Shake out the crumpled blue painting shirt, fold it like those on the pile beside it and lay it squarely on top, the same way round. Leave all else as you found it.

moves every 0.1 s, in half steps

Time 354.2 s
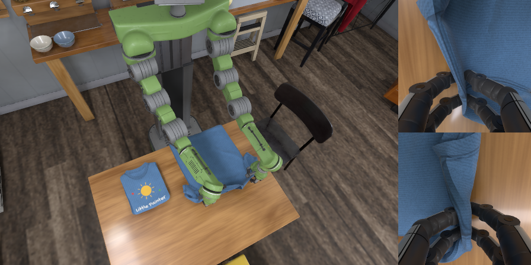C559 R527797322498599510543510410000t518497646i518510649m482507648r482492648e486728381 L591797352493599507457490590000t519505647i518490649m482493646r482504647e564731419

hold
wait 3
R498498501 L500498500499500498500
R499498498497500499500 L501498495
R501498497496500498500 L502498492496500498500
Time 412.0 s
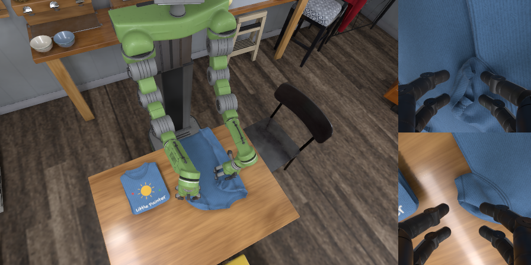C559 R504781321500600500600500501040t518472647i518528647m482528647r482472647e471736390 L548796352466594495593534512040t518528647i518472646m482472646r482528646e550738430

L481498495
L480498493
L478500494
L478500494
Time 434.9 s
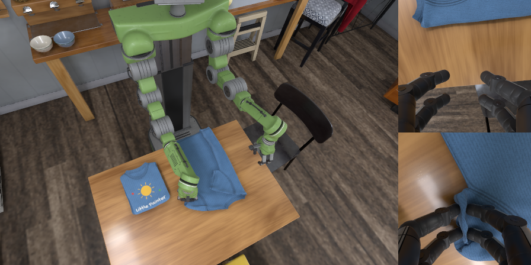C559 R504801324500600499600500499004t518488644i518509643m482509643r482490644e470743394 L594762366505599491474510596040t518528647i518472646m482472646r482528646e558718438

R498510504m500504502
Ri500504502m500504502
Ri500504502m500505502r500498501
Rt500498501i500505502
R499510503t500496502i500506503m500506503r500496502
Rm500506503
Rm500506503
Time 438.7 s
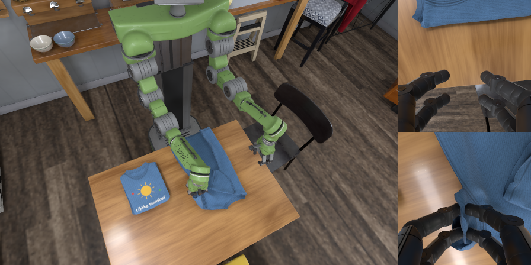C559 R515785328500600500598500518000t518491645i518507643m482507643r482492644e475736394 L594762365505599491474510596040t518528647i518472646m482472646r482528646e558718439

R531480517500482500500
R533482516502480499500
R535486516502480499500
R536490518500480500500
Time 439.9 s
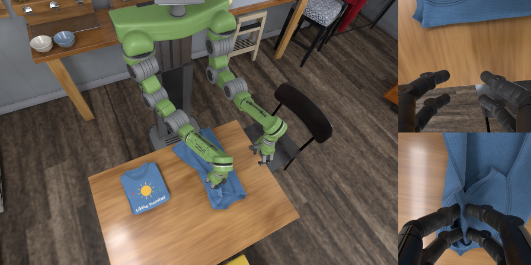C559 R539783339500600501581500559000t519491645i518507643m482507643r482492644e487732395 L594762365505599491474510596040t518528647i518472646m482472646r482528646e558718439

R527512514499484498500
R524514513499486498500
R522514513499488498500
R519516512500488500500
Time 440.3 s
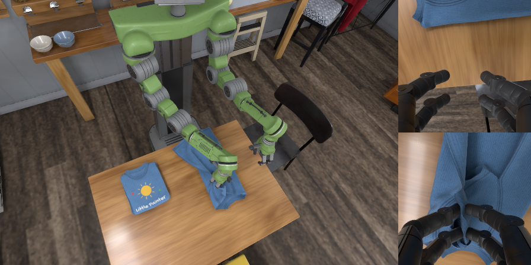C559 R545786341500600500574500567000t519491645i518507643m482507643r482492644e490733396 L594762365505599491474510596040t518528647i518472646m482472646r482528646e558718439

R517518509500488500500
R514518508499490498500
R512520509499494498500
R509518507500496500500
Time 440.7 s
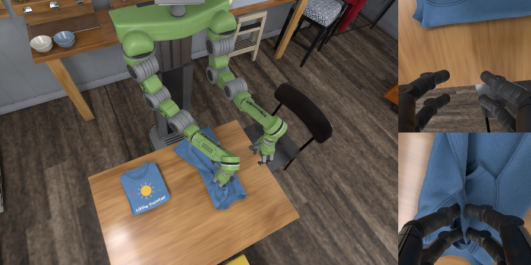C559 R548791343500600500570500572000t519491645i518507643m482507643r482492644e492734396 L594762365505599491474510596040t518528647i518472646m482472646r482528646e558718439

R508516505500494500500
R505518504
R502518503
R499514503
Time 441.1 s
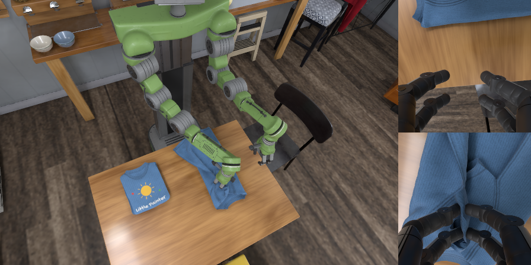C559 R549795343500600501568500573000t519491645i518507643m482507643r482492644e493735396 L594762365505599491474510596040t518528647i518472646m482472646r482528646e558718439

R499512503499498498500
R498508501
hold
hold
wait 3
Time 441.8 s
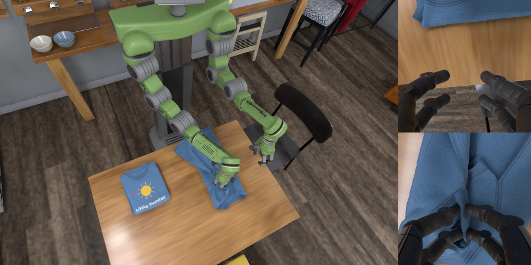C559 R549796343501600500567500574000t519491645i518507643m482507643r482492644e493736397 L594762365505599491474510596040t518528647i518472646m482472646r482528646e558718439

Rt500519490i500474485m500474485r500528484 L500498504500498500500
R497498502502500499500t500518491i500476487m500476487r500526486 L504498507500496500500
R497498502503502498500t500513494i500483492m500483492r500519491 L506498510500496500500
R498496501503502498500t500502499i500497499m500497499r500504498 L507500512500496500500
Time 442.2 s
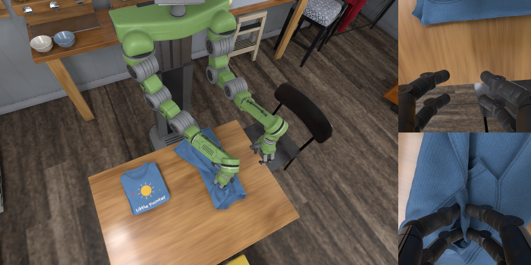C559 R549796343501600502568498573001t519491645i518507644m482508644r482492645e493736396 L596762367505599491472510595040t518528647i518472646m482472646r482528646e559718439

R497496499504502495500t500494502i500508503m500507503r500493502 L509500511500496500500
R496496500504502495500t500493502i500509503m500509503r500492502 L509498511498496501500
R496498500504502495500t500490502i500514503m500513503r500488502 L510498513498494501500
R496496500506502494500t500497500i500505501m500506501r500495501 L511498514500494500500
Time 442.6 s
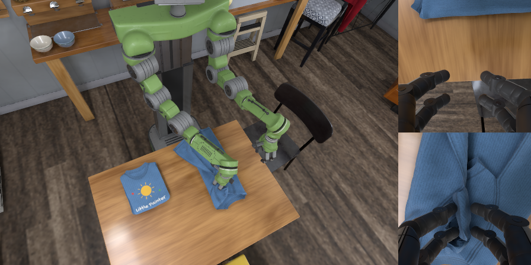C559 R549796343505600505569493572020t519482647i518518647m482518647r482483647e492735395 L598762369504599491468510594040t518528647i518472646m482472646r482528646e559719441

R496498500506502494500t500494500i500507500m500507500r500493500 L511498514500494500500
R496496500508502493500t500499500i500501500m500501500r500498500 L511498514500494500500
R496496498509504492500t500495500i500505500m500504500r500495500 L511498514500494500500
R495494496508506490500t500498500i500502500m500502500r500498500e492500486 L510498513500494500500
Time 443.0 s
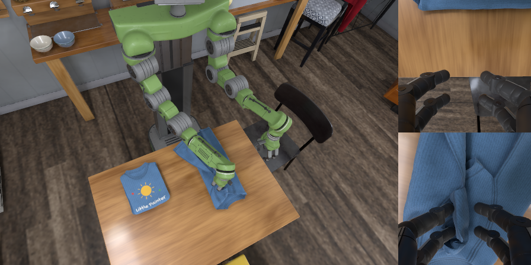C559 R549795342510599511570485570027t519478647i518521647m482521647r482479647e490735393 L601762372505599491464510593040t518528647i518472646m482472646r482528646e560719442

R493496492510506489500t500496500i500504500m500504500r500496500 L510498513500494500500
R493496492512508488500t500499500i500502500m500502500r500498500 L511498514
R495494491512508486500t500496500i500504500m500504500r500496500 L510498513500496500500
R495496491511506487500t500498500i500502500m500502500r500498500 L508500514500494500500
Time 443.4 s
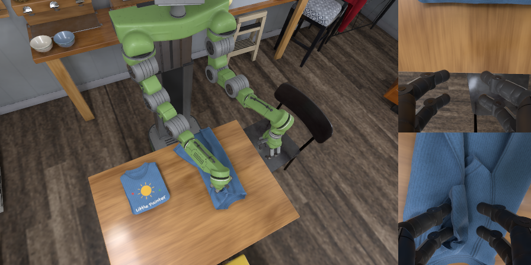C559 R548795341520596518572473564034t519475647i518525647m482525647r482475647e488735390 L604762374505599491460510591040t518528647i518472646m482472646r482528646e561719444

R496496493508506490500t500496500i500504500m500504500r500496500 L507500512
R496496498506504494500 L508498509500496500500
R500496500502502496500 L508496509500496500500
R502498503 L505498509
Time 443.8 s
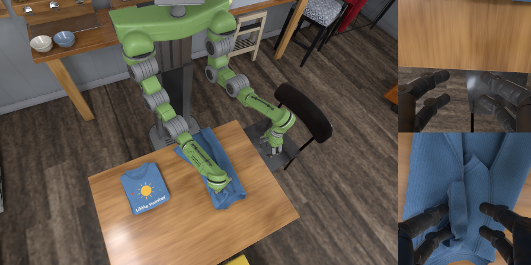C559 R548794340524595521572468561040t519472647i518528647m482528647r482472647e486734389 L606762376505599491458510590040t518528647i518472646m482472646r482528646e561719445

R507498508 L501498506500498500500
R512498512 L499498503
R514498512
R517500513
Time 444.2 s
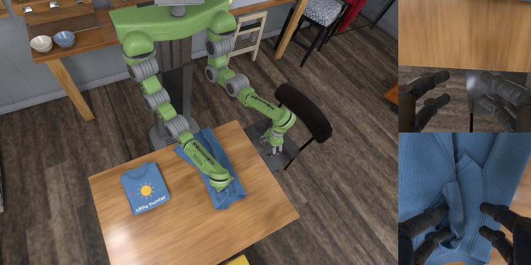C559 R551794342524595521572468561040t519472647i518528647m482528647r482472647e488734389 L606762376505599491457510590040t518528647i518472646m482472646r482528646e562719445

R518500515
R519500517
R518498515
R518498515
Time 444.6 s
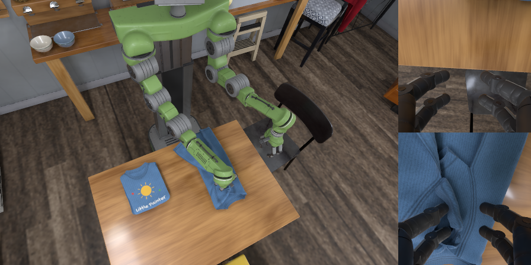C559 R556794345524595521572468561040t519472647i518528647m482528647r482472647e490733390 L606762376505599491457510590040t518528647i518472646m482472646r482528646e562719445

R517498513
R517498513
R520498514
R521498516
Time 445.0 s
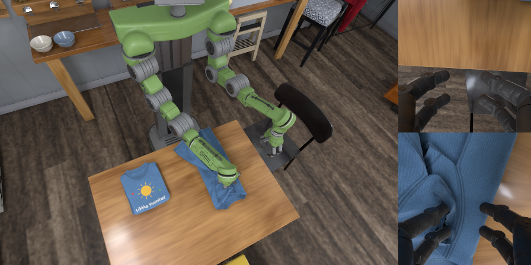C559 R560794347524595521572468561040t519472647i518528647m482528647r482472647e492733391 L606762376505599491457510590040t518528647i518472646m482472646r482528646e562719445

R521498516
R521498516
R519498517
R519498517
